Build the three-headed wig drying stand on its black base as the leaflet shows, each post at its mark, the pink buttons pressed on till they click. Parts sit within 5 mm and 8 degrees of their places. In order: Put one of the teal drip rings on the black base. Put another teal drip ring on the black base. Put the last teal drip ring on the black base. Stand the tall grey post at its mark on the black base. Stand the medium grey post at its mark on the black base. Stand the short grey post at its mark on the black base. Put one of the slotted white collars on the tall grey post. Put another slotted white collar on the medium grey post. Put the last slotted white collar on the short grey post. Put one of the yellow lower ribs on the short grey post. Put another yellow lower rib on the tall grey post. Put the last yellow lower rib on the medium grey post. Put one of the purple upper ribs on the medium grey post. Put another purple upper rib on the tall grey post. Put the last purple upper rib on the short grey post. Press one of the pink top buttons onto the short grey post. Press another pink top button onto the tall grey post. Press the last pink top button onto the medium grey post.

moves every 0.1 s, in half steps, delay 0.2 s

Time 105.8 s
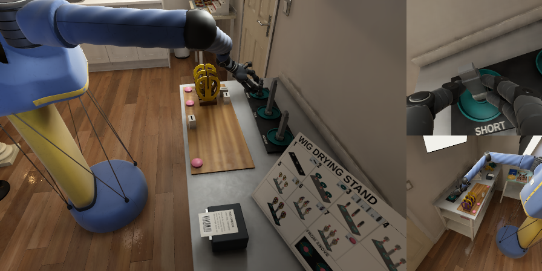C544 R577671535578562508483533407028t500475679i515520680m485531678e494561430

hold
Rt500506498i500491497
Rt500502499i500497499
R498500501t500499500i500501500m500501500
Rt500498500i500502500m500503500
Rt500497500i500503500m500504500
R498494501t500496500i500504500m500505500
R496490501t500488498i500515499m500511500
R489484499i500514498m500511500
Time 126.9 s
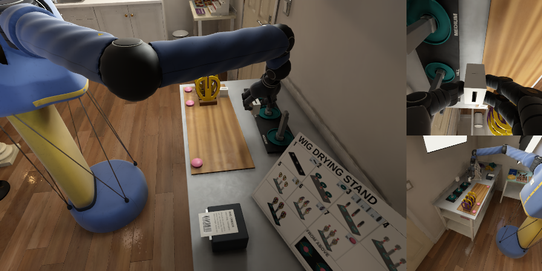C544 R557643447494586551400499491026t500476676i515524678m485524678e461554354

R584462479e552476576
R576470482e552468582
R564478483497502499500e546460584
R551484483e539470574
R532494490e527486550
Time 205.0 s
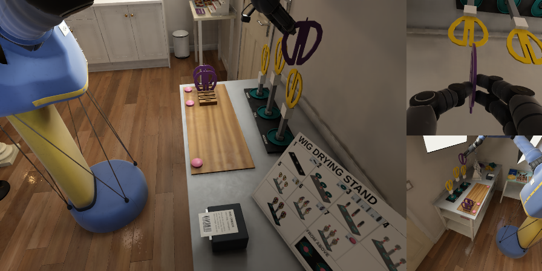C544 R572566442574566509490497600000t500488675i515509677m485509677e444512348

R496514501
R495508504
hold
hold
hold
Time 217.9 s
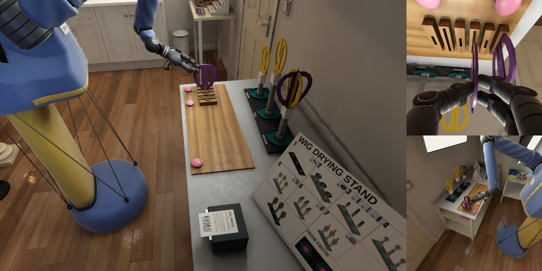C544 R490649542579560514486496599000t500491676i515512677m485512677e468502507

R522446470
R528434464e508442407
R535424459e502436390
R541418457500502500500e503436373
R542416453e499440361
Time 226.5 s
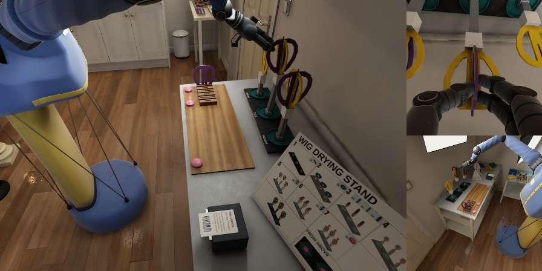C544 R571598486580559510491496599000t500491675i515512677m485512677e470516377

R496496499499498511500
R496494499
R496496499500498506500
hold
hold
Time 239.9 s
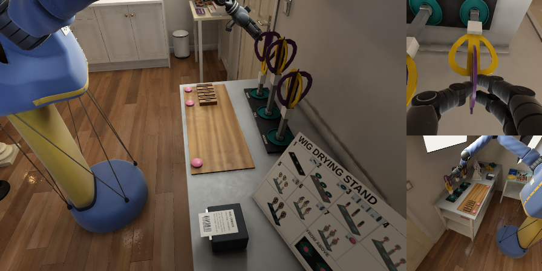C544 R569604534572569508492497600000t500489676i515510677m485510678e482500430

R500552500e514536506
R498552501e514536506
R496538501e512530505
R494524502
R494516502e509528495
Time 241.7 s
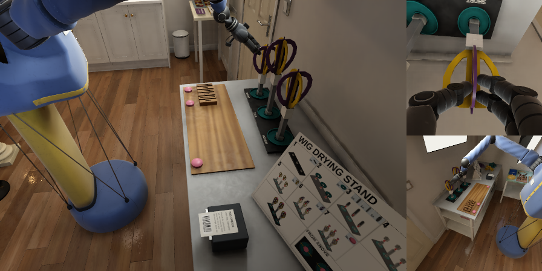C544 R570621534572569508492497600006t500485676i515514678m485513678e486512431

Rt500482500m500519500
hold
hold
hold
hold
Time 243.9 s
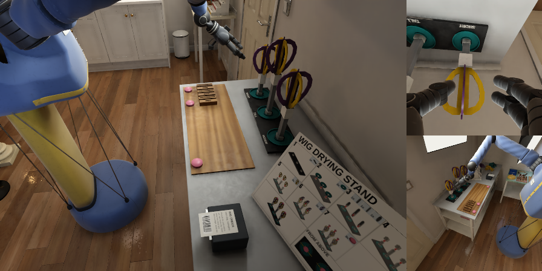C544 R546626538573567514487494599062t500457677i515541678m485541678e486510432

R407556524507488496500e513540515
R407558526505486496500e514544518
R407556524505486496500e514546523
R406554522508488498500e513546527
R406554522508488498500e513550527
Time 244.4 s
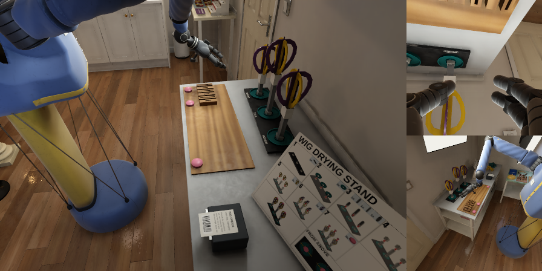C544 R521641544573563526475490596062t500457677i515541678m485541678e489519437

R406554522507488496500e512556532
R407558519505488496500e511562534
R411558518505488496500e510566532
R414556515507488496500e509562527
R415556511508490498500e508580506
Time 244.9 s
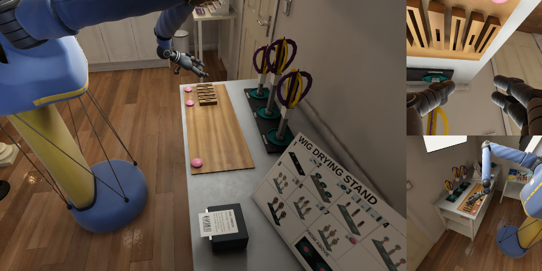C544 R497656550571559537464485592062t500457677i515541678m485541678e492532448

R421554511504492499500e508602493
R435546513502494499500e503590501
R452536513e499558515
R464528512501498497500e499532523
R477520507e498498532
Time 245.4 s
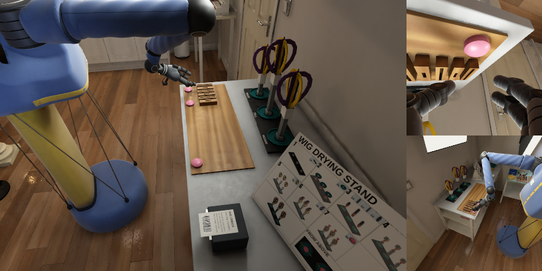C544 R479671553569557545457482589062t500457677i515541678m485541678e494557451

R489516504e499468536
R495504504e499460530
Re498470520
hold
hold
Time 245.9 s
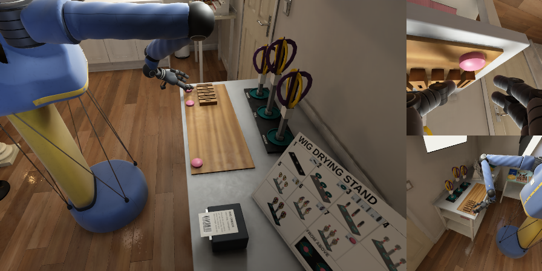C544 R476676554570556545457482588062t500457677i515541678m485541678e494562455

hold
hold
R492496502
hold
hold
R495496504
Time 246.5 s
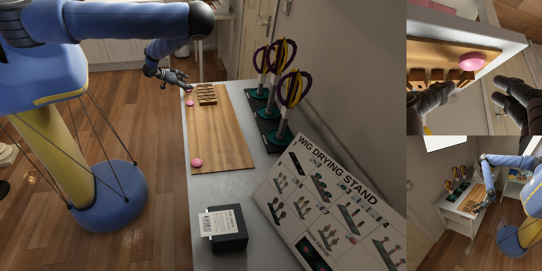C544 R476676554569556546457482588062t500457677i515541678m485541678e494561456

hold
hold
R494508500500502500500e498490520
R494522500e497486530
R492530502500502500500e496476552
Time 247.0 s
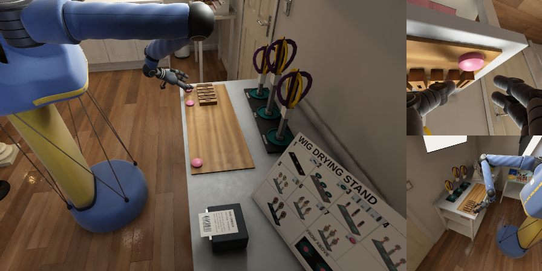C544 R476676554569556546457482588062t500457677i515541678m485541678e494562455

R494530502e495466563
R494524502e494462561
R496518499e495468544
Re496476527
Re497478524
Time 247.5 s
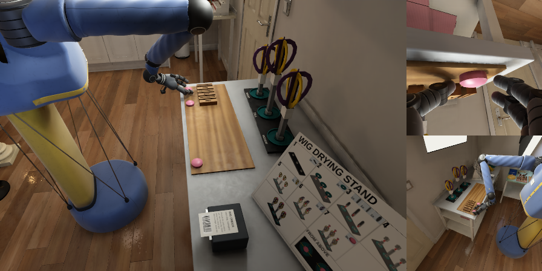C544 R475684554570555545458482589062t500457676i515541678m485541678e493560465

R494502502e497478522
Rt500497501e499478521
Rt500496501
hold
Rt500502501i500496500m500496500
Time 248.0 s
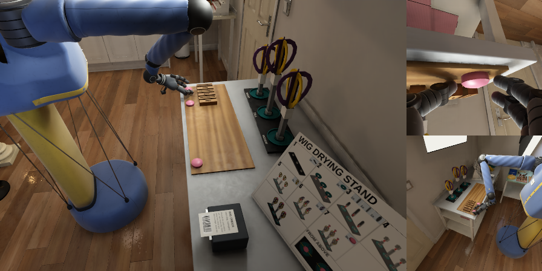C544 R476684554570556545458482589059t500460676i515541678m485541678e493560465

Rt500511501i500488500m500488500
Rm500488500
Rt500512500i500488500m500488500
Rt500503499i500499500m500498500
Rt500511496i500492498m500494498
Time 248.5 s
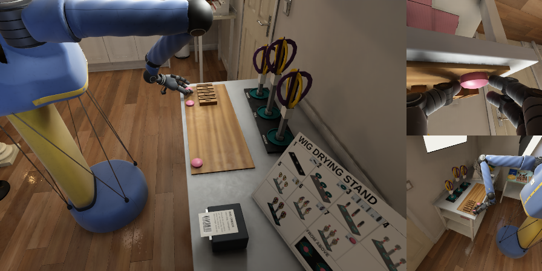C544 R476684553570556544458483589044t500466677i515533678m485532678e493561464

Rt500520493i500485495m500489496
Rt500523492i500481494m500485495
Ri500480494m500489496
Rt500521493i500474493m500492498
hold
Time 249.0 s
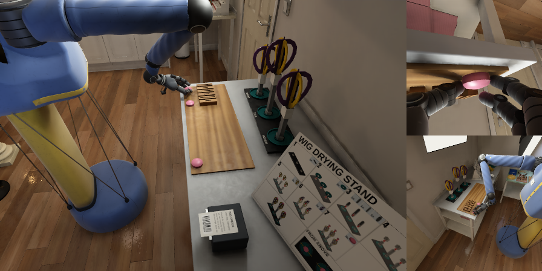C544 R476685554570556545458481589030t500473675i515535678m485517674e493559466

R494492502i500472492
R494488502
R496484501t500513496i500474493m500503501
R497484503t500507498i500479495m500507503
Rt500505499i500481496m500509503
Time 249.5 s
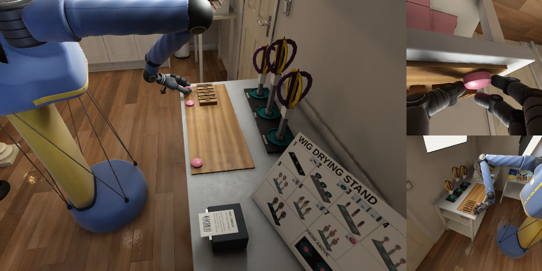C544 R475684554570556545458481589027t500474675i515536679m485511673e493559465

R495494504
Rt500508498i500483496
hold
R496494501
R498480501
R502464499
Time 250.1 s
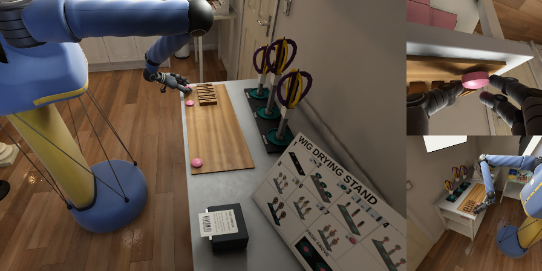C544 R476682554570556545458482589033t500471677i515533679m485520676e493560462

R516452497
R528442495
R544430494t500511497m500499500e501400464
R554426493t500510497e500426416
R564424490500502500500t500511497e497452394
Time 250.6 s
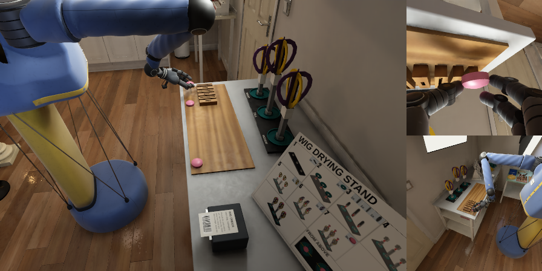C544 R479675553570556545458481589034t500471677i515533679m485520676e494554455

R568424489t500513496i500482495m500498499e494474384
R570424490t500512496e491466396
R572430489500502500500t500510497i500483496m500500499e484452417
R570430490t500509498i500484496m500502501e482442432
R572434487e482452430
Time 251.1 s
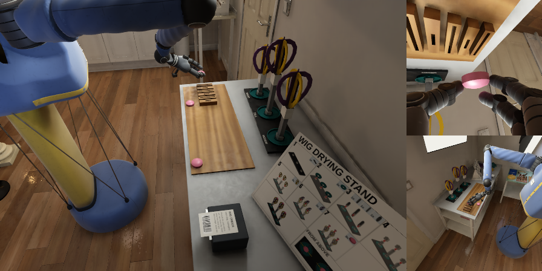C544 R498654549570556544459482589032t500471677i515533679m485518675e493542430

R575434484e482462430
R578436481500502500500e482468437
R579436483e481466447
R582436486502502499500e481472449
R580440487e483478453
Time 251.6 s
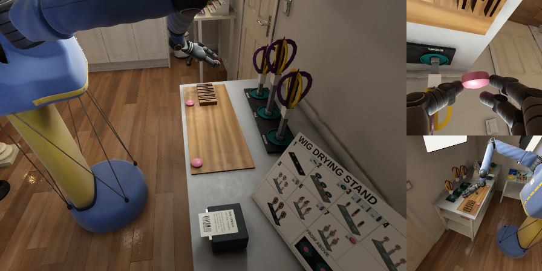C544 R516639546571556543460482590034t500471677i515533679m485520676e488529415

R581442484500502500500e484482457
R582444482500502500500e485484467
R585440483
R585444483500502500500
R585446483e492490482
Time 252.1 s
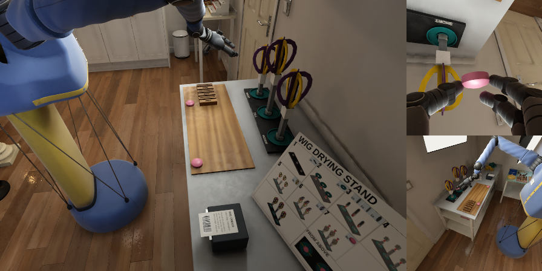C544 R539623541571556542462481590034t500471677i515533679m485520676e484522404

R585448483500502500500e493486490
R584446486t500511497i500483496m500499500
R580448489502502499500
R575452491t500509497i500484496e501496504
R562468490499502498500
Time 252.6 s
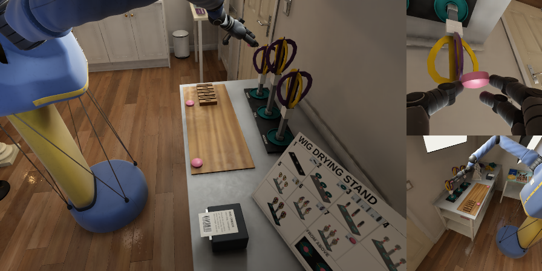C544 R565609536572557541463481591033t500471677i515533679m485520676e481518400

R550480492m500501500
R530500495t500512496i500483495m500499499
R512510498t500509498i500484496m500501500
R500516500
R497512503
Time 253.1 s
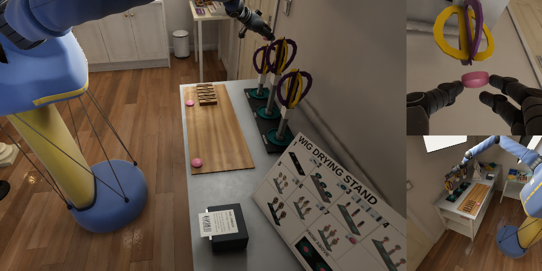C544 R581602533572556540464481591033t500471677i515533679m485519676e481517401

R497506503t500510497i500485496
hold
R496498501
hold
hold
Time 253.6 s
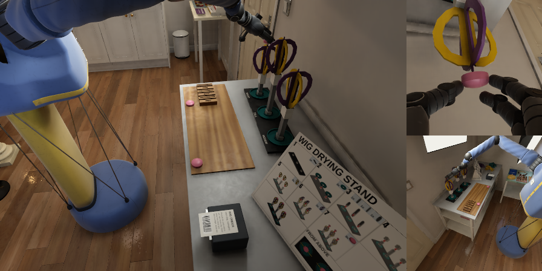C544 R582605533573556540464481591033t500471677i515533679m485520676e482519401

hold
R498498501
hold
hold
R498496501
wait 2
R496500499499500498500
R496504499497500497500
R497506499
R499504503499500498500e502502506
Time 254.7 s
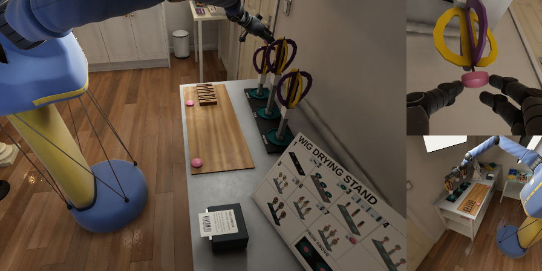C544 R582606533573556540464481591033t500471677i515533679m485520676e482519401

R499504503
R497504503
hold
hold
hold
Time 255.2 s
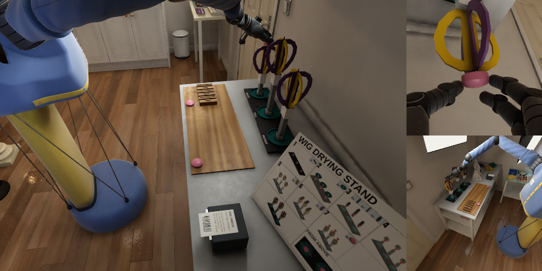C544 R582608533573555539464483592033t500471677i515533679m485520676e482520402

R496502501
R494508500
R494510500
R494506500501500497500
Ri500483495m500499500
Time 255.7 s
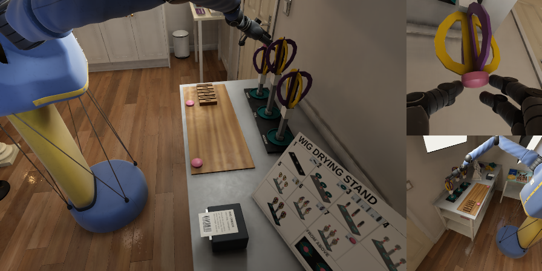C544 R582610533574555539464483592033t500471677i515533679m485520676e483520402

R496502501500500500500t500513496i500481494m500497499
R499498503t500515495i500479493m500495498
R497494503t500517494i500477493m500494498
R497490503t500519493i500475492m500494498
R497488503t500518494i500476492m500497499
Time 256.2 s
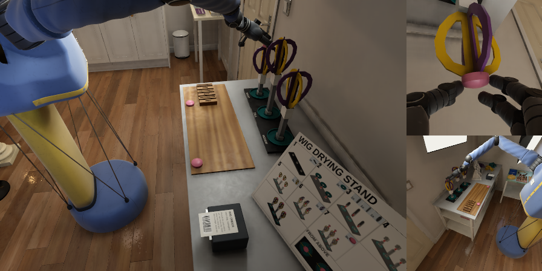C544 R582610533574554540464482592032t500471677i515533678m485518675e483521401

Rt500512497i500481494m500503501
R496492501t500507499i500484496m500507503
Rm500507502
Rt500509498
Rt500510497
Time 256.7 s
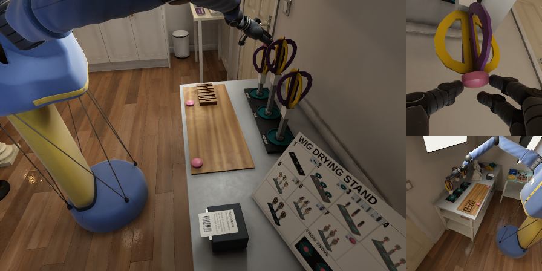C544 R582609533574554540464483592032t500470677i515533678m485517675e483521401

hold
R496500501499500498500
R495502504497500497500
R495504504497500497500
R497502503
hold
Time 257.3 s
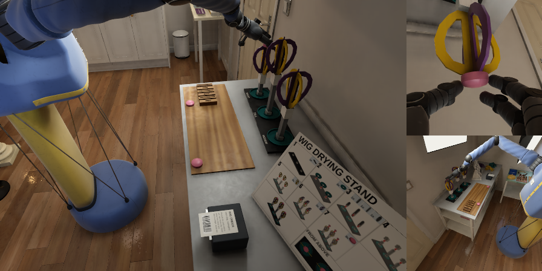C544 R582610533574554539463484592034t500470677i515532678m485520676e483521402

R496500501t500511497i500484496m500499500
Rt500513496i500482495m500497499
Rt500516495i500480494m500495499
Rt500514496i500483496
R499498503t500505499i500493499m500501500
R498496501t500499500i500501500m500504501
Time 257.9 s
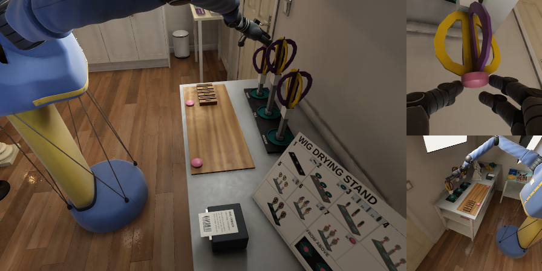C544 R582610533575554539463484592032t500471677i515532678m485518675e483521402

R498494501t500497500i500501500m500506501
Rt500496500i500502500m500506501
Rt500496500i500503500m500506501
R496494501t500489500i500510500m500516502
R494486500m500517502
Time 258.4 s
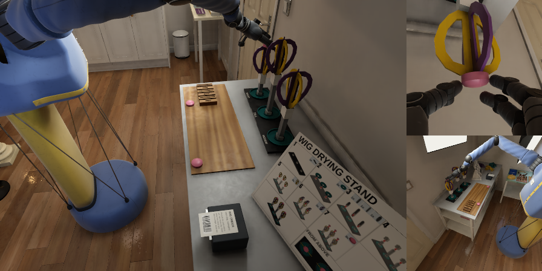C544 R582610533575554539463484592038t500468677i515535679m485521676e483521402

R489478499i500504499m500514501e497492497
R475470495m500508500e492484490
R460470494e489486480
R440492490500498500500m500502500e489498472
R422520487500496500500e491514465
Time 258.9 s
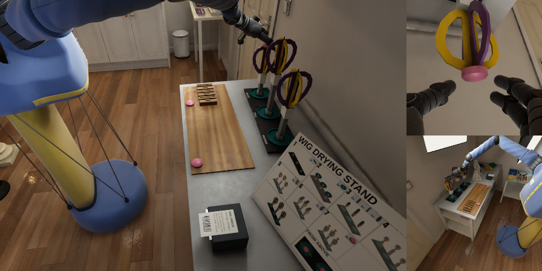C544 R580606532575554539463484592061t500457677i515542678m485540678e482519401

R411542485500494500500e491524459
R409552485501492502500e491528459
R408554488501490502500
R409552492501488502500e495564451
R411552491501490502500e494572449
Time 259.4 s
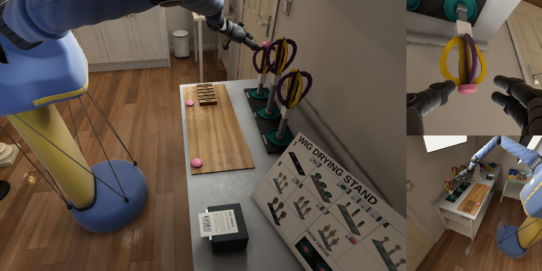C544 R562611529573554542460484590062t500457677i515542678m485541678e479520391

R410554489501490502500e490554455
R415554490500488500500
R417554491500490500500
R417556489501490502500e489544466
R416558487501490502500e486542464
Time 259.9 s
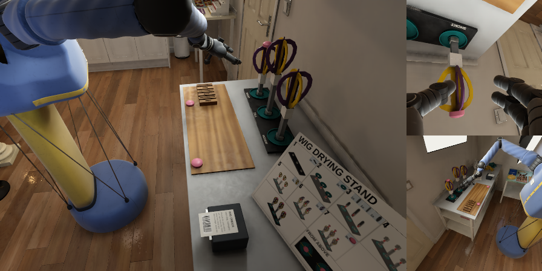C544 R536627526568554549452484586062t500457677i515542678m485541678e477534380

R416560487501490502500e486550464
R416562487501490502500e488554468
R418560487500490500500e484560465
R417560485500488500500e483560466
R419560484503490501500e483558466
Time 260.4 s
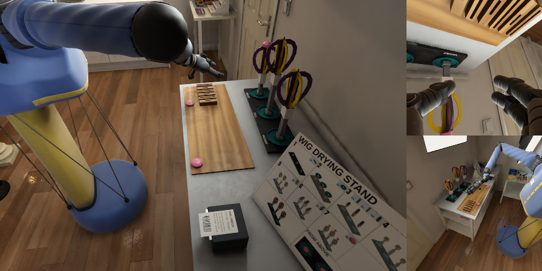C544 R516642523564556554446483582062t500457677i515542678m485541678e474545374

R420560486503490501500
R420560488501490502500
R423562489500492500500
R432556491502494499500e484566484
R443548491502496499500e489554491
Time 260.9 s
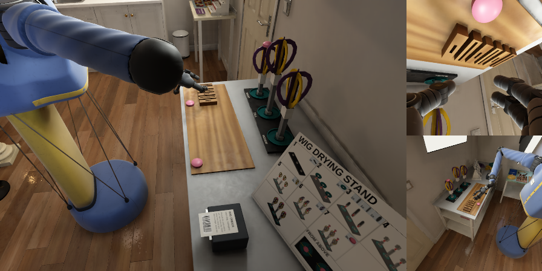C544 R493661519557556559438482576062t500457677i515542678m485541678e471561367

R458540495e482556485
R472532498e477562480
R487522500e479544480
R494518502e485530486
Re491514490
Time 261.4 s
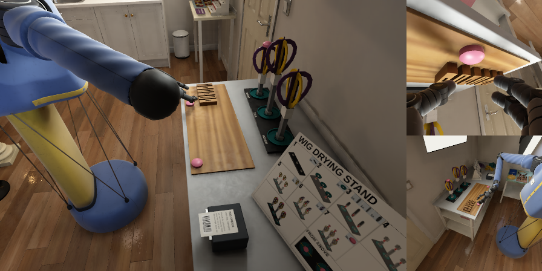C544 R480673517555556561436482575062t500457677i515542678m485541678e467577365

hold
R498498501
hold
hold
hold
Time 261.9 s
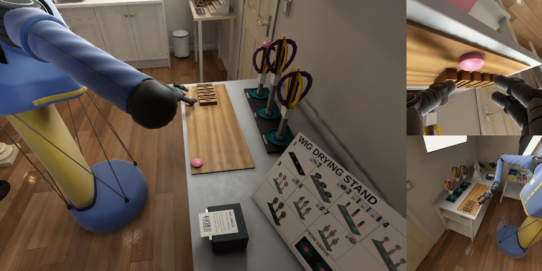C544 R480676517556556561436482575062t500457677i515542678m485541678e466582364

R498510501e487516487
R498524501e480534483
R497532499e484534488
R497532499
R498524501
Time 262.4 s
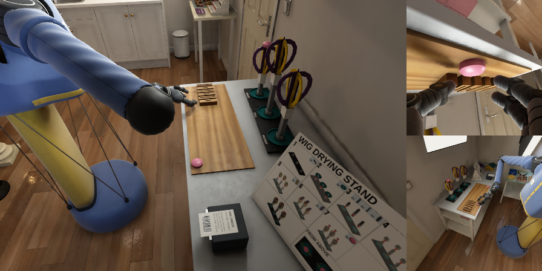C544 R480679517555556562436482574062t500457677i515542678m485541678e464586363

R498518501
hold
R496506501t500499500
hold
Rt500498500
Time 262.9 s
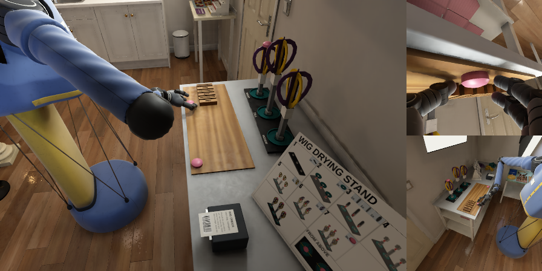C544 R480684516556556561436482575061t500458677i515542678m485541678e463590364

Rt500504500i500496500m500496500
R496504501501500504500t500512500i500489500m500488500
Ri500489500
Rt500512500i500489500m500488500
Rt500501500i500500501m500501500
Rt500508498i500494499m500496499
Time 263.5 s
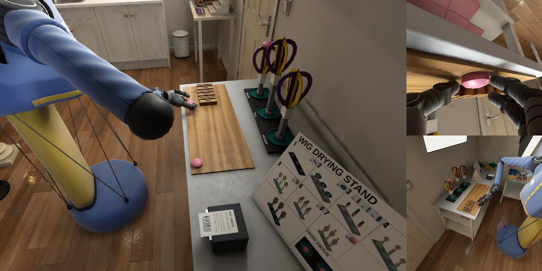C544 R480684516556556561436483575049t500464677i515536678m485535678e463591364

Rt500517494i500487496m500491497
Rt500524491i500481494m500484495
Rt500521492
Rt500521493i500476493m500490497
Ri500474493m500495499
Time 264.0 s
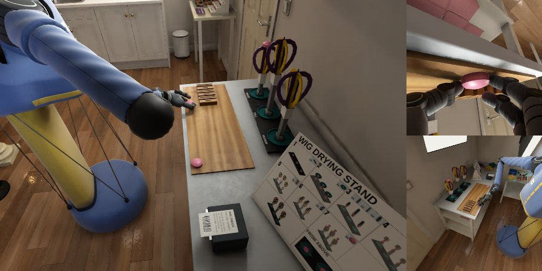C544 R480685516556556561436482575034t500472675i515534678m485521675e463590364

R496494501i500473493
R496488501
R497484503t500516495i500474493m500501501
R499484503t500510497i500478494m500506502
Rt500505499i500482496m500509503
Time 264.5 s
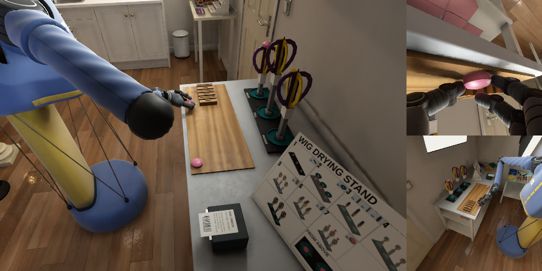C544 R480684516555556562436481575027t500474675i515536679m485512673e463590363

hold
Ri500483496
Rt500508498i500485497
R496494501
R498480501
